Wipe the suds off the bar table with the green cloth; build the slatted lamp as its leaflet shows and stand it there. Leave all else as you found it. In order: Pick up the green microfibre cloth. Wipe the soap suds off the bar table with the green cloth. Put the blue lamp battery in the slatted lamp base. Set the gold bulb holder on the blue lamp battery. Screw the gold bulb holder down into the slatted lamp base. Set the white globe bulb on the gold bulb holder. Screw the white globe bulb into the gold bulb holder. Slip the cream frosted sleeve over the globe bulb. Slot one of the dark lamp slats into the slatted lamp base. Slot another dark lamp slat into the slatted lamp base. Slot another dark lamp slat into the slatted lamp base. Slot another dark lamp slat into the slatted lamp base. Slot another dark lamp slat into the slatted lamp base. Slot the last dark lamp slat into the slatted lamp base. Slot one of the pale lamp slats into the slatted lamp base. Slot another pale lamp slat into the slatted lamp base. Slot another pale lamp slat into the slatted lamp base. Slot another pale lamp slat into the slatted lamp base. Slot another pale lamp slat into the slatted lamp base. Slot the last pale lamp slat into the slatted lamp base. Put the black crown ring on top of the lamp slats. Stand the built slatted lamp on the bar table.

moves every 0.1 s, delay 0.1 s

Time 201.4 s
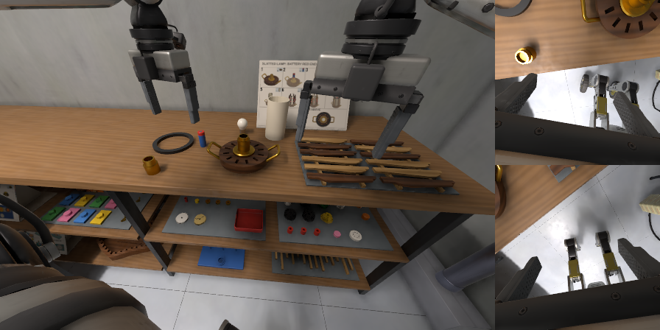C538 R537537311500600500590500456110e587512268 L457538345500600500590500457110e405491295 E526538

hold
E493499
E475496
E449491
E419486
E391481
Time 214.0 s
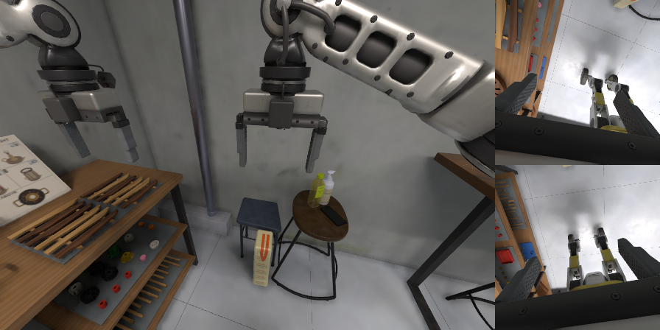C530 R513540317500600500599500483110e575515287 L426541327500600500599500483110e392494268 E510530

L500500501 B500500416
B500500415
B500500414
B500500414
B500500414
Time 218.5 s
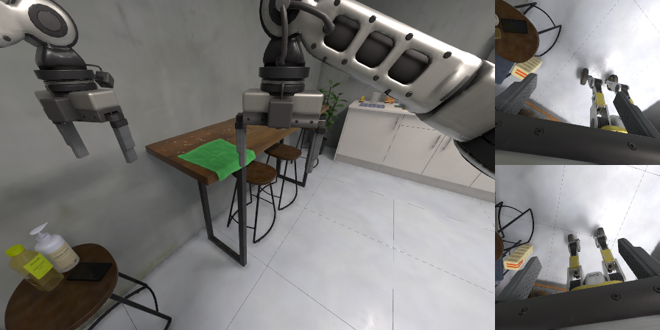C530 R512540317500600500599500483110e572514289 L426541327500600500599500483110e390494264 E510530

B548501519
L500500499 B541501516
B532501513
B522500509
B512500505
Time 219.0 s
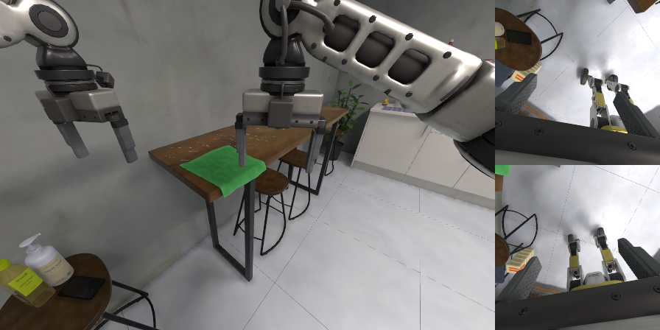C530 R512540317500600500599500483110e572514289 L426541327500600500599500483110e390494264 E510530

B506500500
L500499499 B508500493
B517499484
B528499476
L502501503 B539499468
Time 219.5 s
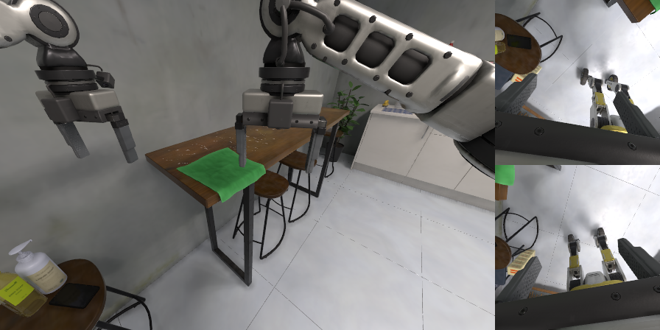C530 R512539317500600500599500483110e572515290 L426541327500600500599500483110e390494266 E510530

R501501502 L501501502 B547499461
B554498455
B559497451
B563497447
R501500500 L501500501 B566497444
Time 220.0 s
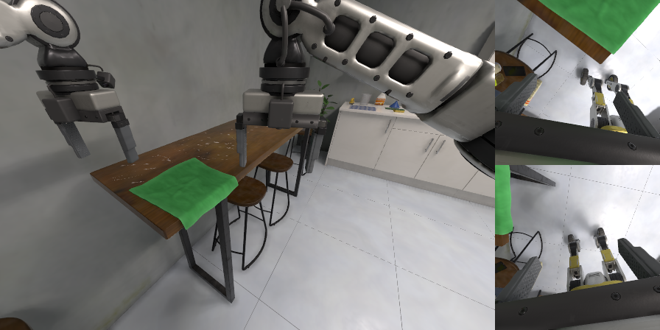C530 R512540317500600500599500483110e572515290 L426541327500600500599500483110e390494265 E510530

R501500500 B568496442
B568496442
B566496444
B562497446
B558497450
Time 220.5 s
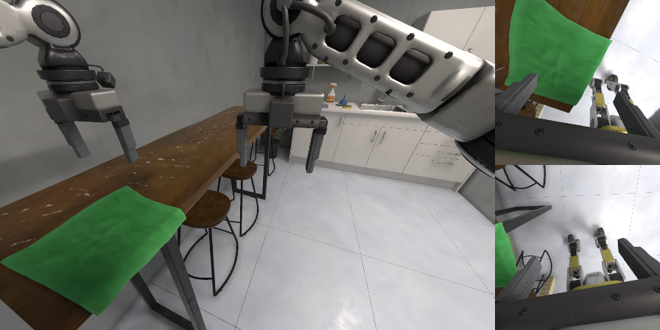C530 R513540317500600500599500483110e572515289 L426541327500600500599500483110e390494265 E510530

B552498455
B545498462
B537499469
R499499498 B528500476
B518500484
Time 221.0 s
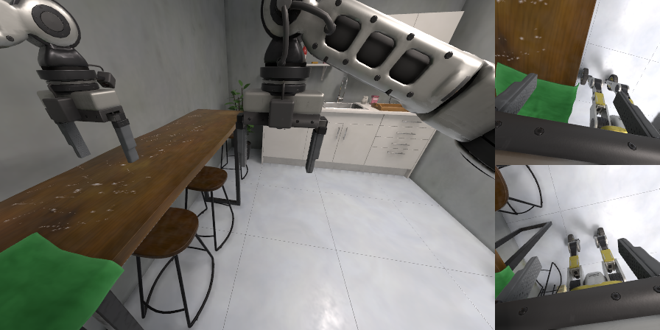C530 R513540317500600500599500483110e572515289 L426541327500600500599500483110e390494265 E510530

L498500498 B508500493
R499499498 L499499497
hold
hold
hold
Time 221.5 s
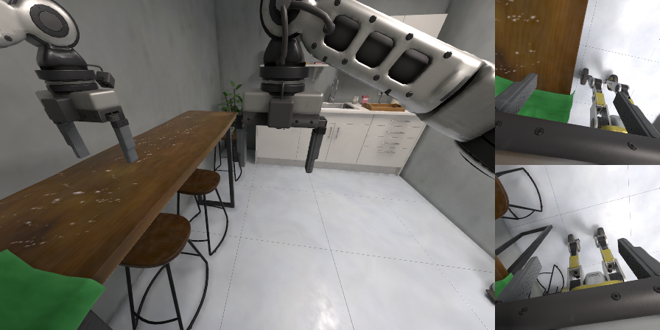C530 R512539317500600500599500483110e572515290 L426541327500600500599500483110e390494265 E510530

hold
hold
hold
E513503
E540511
E575520
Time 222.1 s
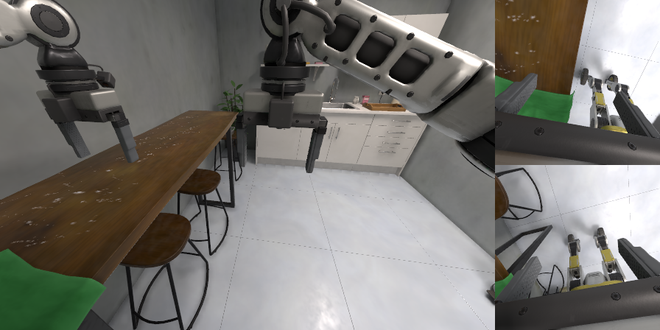C530 R515539317500600500598500481110e574514288 L429541329500600500598500481110e391494268 E512530

E605528
E622532
E622532
E605528
E572519
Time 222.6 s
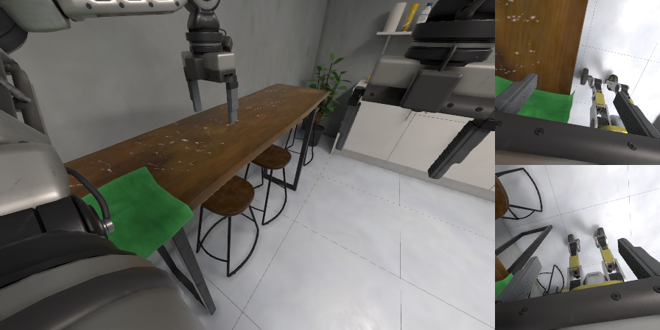C539 R561536296500600500572500431110e595511240 L495537353500600500572500431110e430490322 E544539

hold
hold
hold
hold
hold
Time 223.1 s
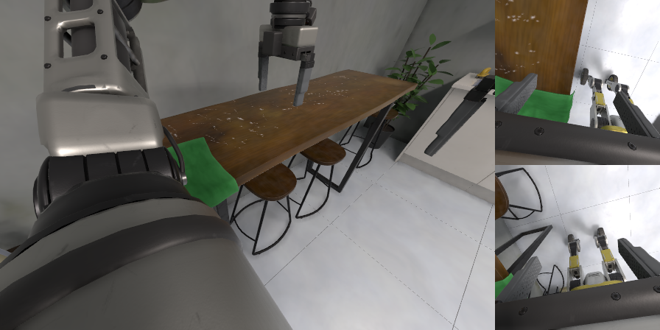C542 R573535284500600500558500419110e595510222 L518536352500600500558500419110e449489334 E555542

hold
L499500500
L495502499500497500500
L488504498500492500500
L481506498500488500500
L475508498500485500500
L473509497500484500500
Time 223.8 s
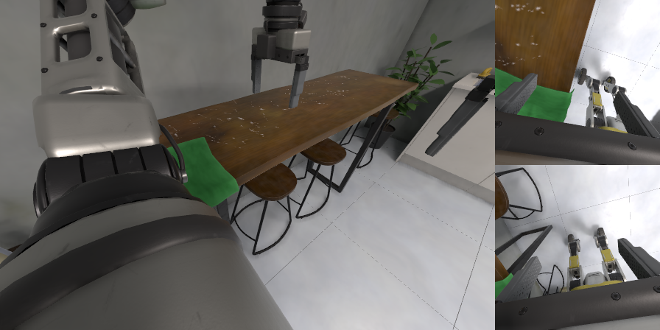C542 R573535284500600500558500419110e595510222 L512538351500600500568500427110e441494333 E555542

L472509496500484500500
L473509496500483500500
L473510497500483501500e477520495
L473510497500484501500e477511489
L473509496500484501500e476502483
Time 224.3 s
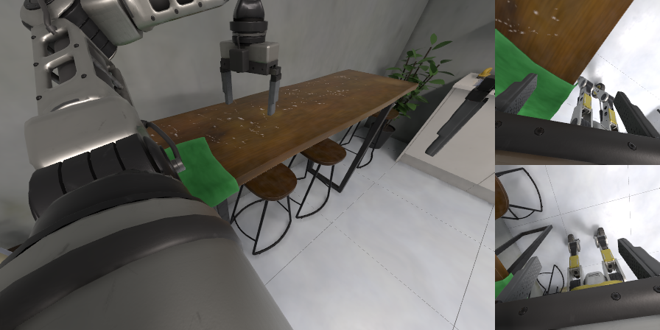C542 R573535284500600500558500419110e596510222 L499543349501600500586500449110e430505333 E555542

L473509496500484500500e477494478
L473509497500483500500
L473509497499483500500
L473509497499484500500
L473508497500484501500
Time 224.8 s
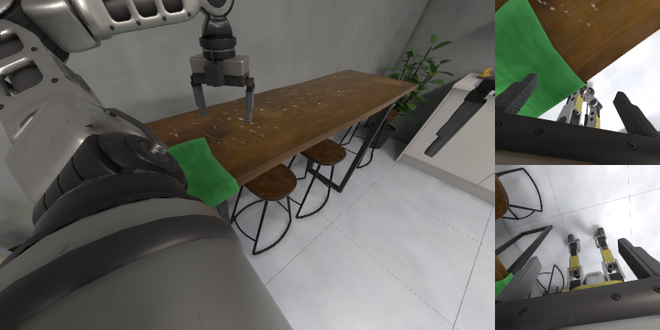C542 R573535284500600500558500419110e596510222 L484548348501600500598499478110e418504321 E555542

L473508497500484501500
L473509497500484500500
L472510497500483500500e485500473
L471510496500483501500
L471509496500484501500
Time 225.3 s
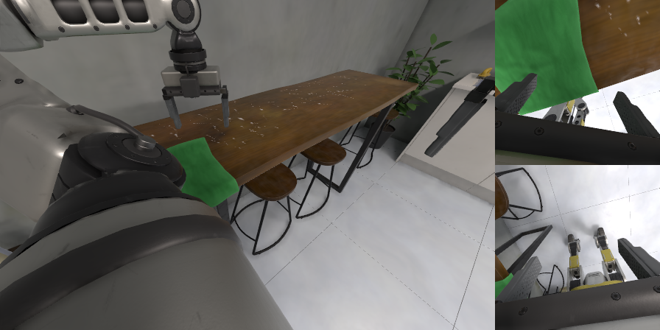C542 R573535284500600500558500419110e596510222 L468554345501600500599499513110e408501303 E555542

L472508496500484500500e489502474
L473508496500484500500e488511479
L473509497500484500500e488515481
L473509497500483501500e488518483
L473508497500483501500e490519483
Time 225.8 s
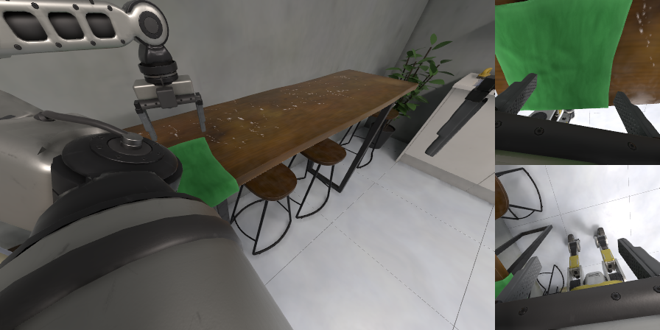C542 R573535284500600500558500419110e596510222 L453559343501600500591499542110e401507291 E555542

L475511497500485500500e491520484
L485525499500491500500e493522492
L495537501
L500535501
L501525500
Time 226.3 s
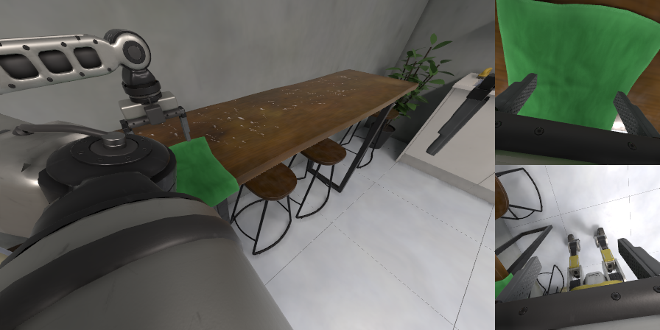C542 R573534284500600500558500419110e595509222 L444571343500600500582500558110e398514287 E555542

L500513499
hold
hold
hold
L500501500
L500504500
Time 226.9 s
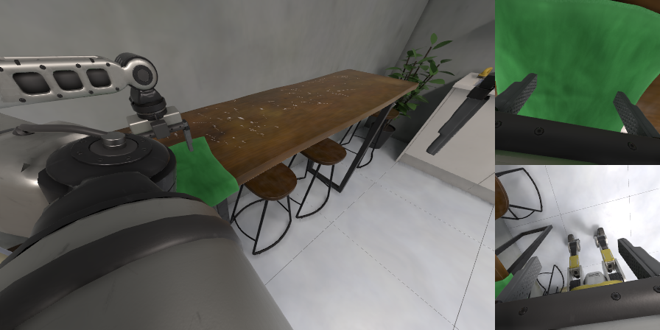C542 R573534284500600500558500419110e595510222 L444576343500600500582500557110e398515287 E555542

L500506500
L500506499
L500506500
L500505500
L500505500e499504502
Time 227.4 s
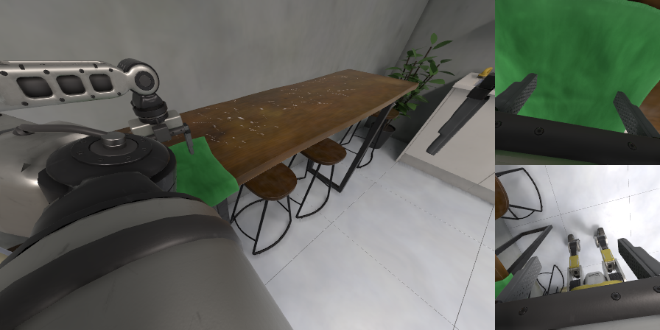C542 R573534284500600500558500419110e595510222 L444578342500600500582500557110e398515287 E555542

L500506500
L500506500
L500505500
L501504501
L501505501
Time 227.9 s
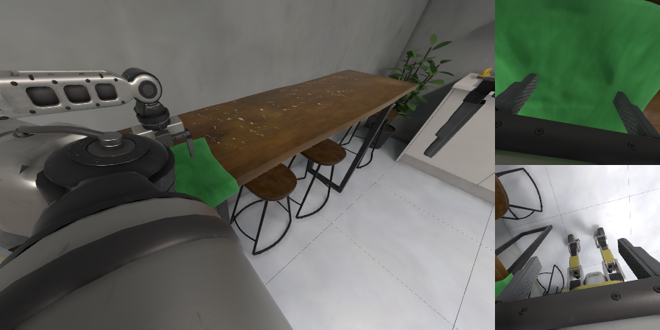C542 R573535284500600500558500419110e596510222 L444582342500600500582500557110e398517288 E555542

L500505500
L499505500
L500505500
L500505500
L500504500
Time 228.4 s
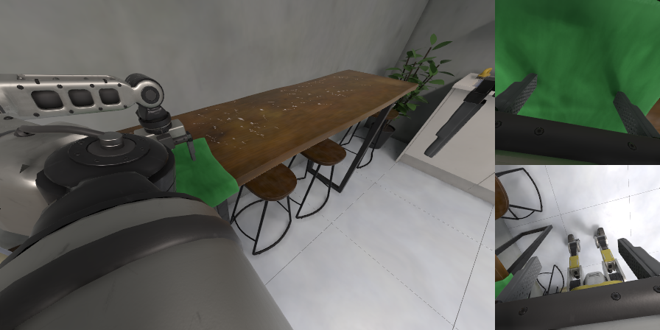C542 R573535284500600500558500419110e596510222 L444585343500600500582500557110e398517289 E555542

L500504500
L500504500
L500500500
hold
hold
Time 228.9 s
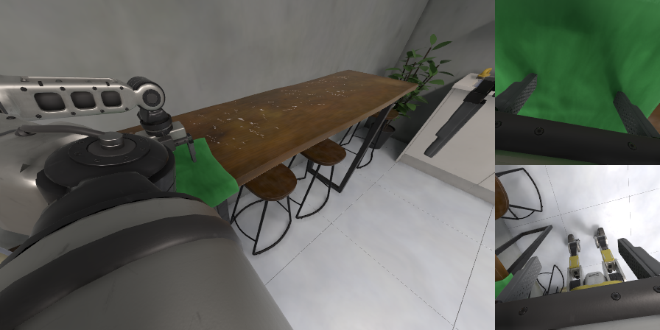C542 R573535284500600500558500419110e596510222 L444586343500600500582500557110e398517289 E555542

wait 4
L500501499
L500502499
L500502500
L500502500500499500490
hold
L500502500500500500497
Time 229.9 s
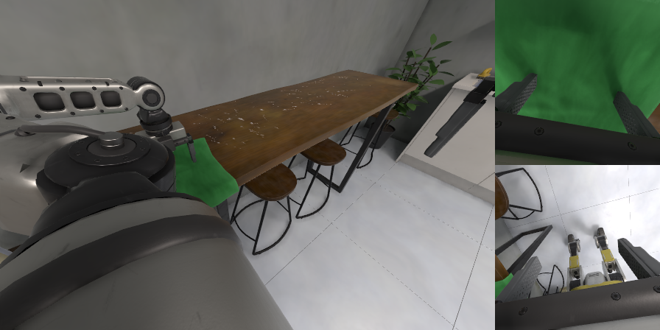C542 R573535284500600500558500419110e596510222 L444586343500600501582500558100e398517289 E555542

L500503500
L500503500499500500490
hold
L500502500500500500490
hold
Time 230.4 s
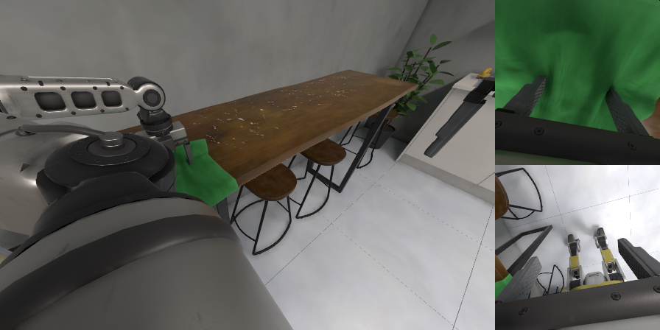C542 R573535284500600500558500419110e596510222 L444586343500600500582500558077e398517289 E555542

L500503500
hold
hold
hold
L500502500
hold
L500503500
hold
hold
hold
hold
L500502500
hold
L500503500
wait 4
L500502500
hold
L500503500
hold
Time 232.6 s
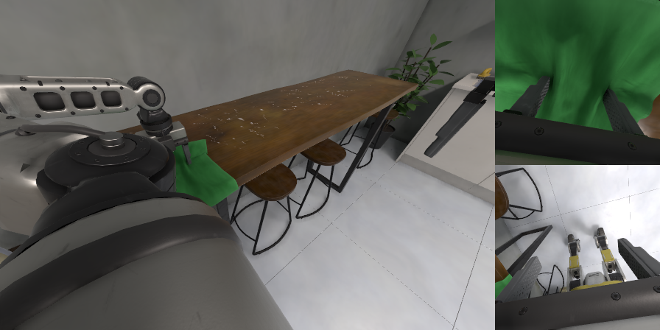C542 R573535284500600500558500419110e596510222 L444586343500600501582500558077e398517289 E555542

hold
hold
hold
L500502500
hold
L500503500
hold
hold
hold
hold
hold
L500502500
hold
L500503500
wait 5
L500502500
hold
L500503500
hold
hold
hold
hold
L500502500500500500490
hold
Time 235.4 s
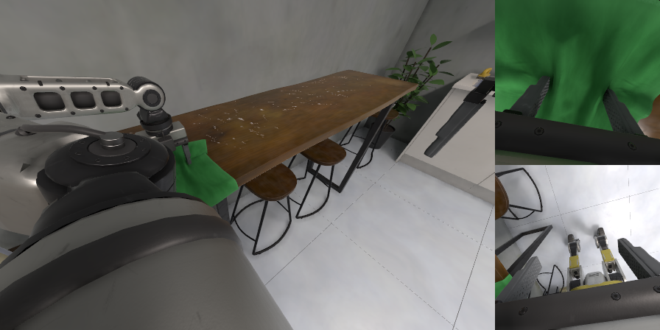C542 R573535284500600500558500419110e596510222 L444586343500600501582500558077e398517289 E555542

L500503500
L500503500499500500497
hold
hold
L500502500500500500490
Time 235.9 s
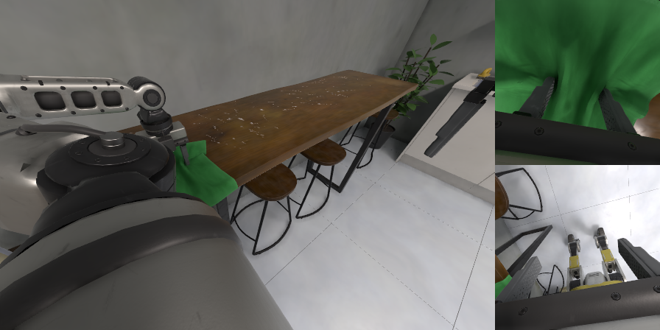C542 R573535284500600500558500419110e596510222 L444586343500600500582500558065e398517289 E555542

hold
L500503500500500500490
hold
L500503500500500500497
hold
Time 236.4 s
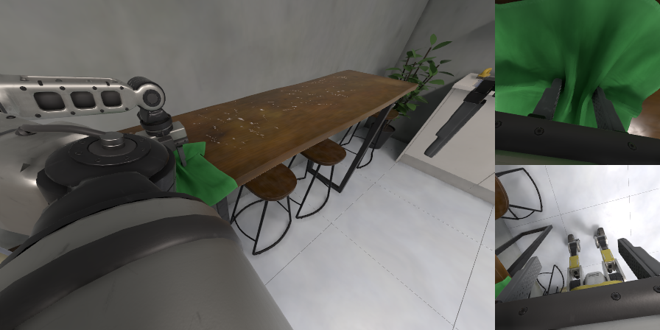C542 R573535284500600500558500419110e596510222 L444586343500600500582500558042e398517289 E555542

L500502500500500500491
hold
L500503500499500500490
hold
L499503500500500500497
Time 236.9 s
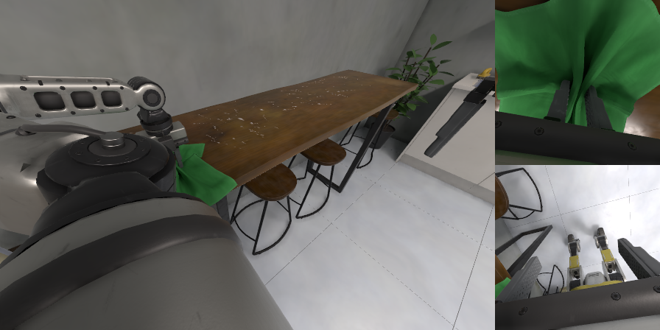C542 R573535284500600500558500419110e596510222 L445586343500600500582500558023e398517289 E555542

hold
L500502500500500500490
hold
L500503500500500500495
L500503500500500500495
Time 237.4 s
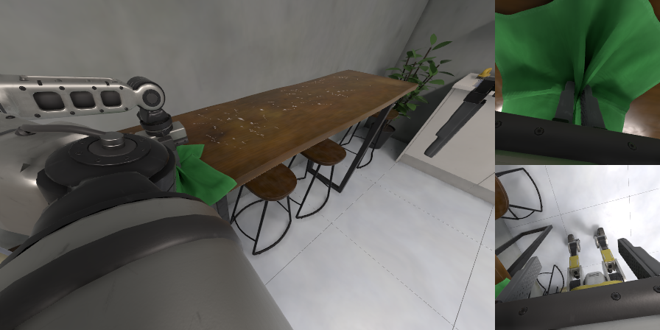C542 R573535284500600500558500419110e596510222 L445586342500600501582500558007e398517289 E555542

hold
hold
hold
hold
hold
L500502500
hold
L500503500
hold
hold
hold
hold
hold
hold
hold
hold
hold
hold
hold
L500502500
hold
L500503500
hold
hold
hold
hold
hold
hold
hold
hold
hold
hold
hold
L500502500
hold
L500503500
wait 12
L500502500
hold
L500503500
hold
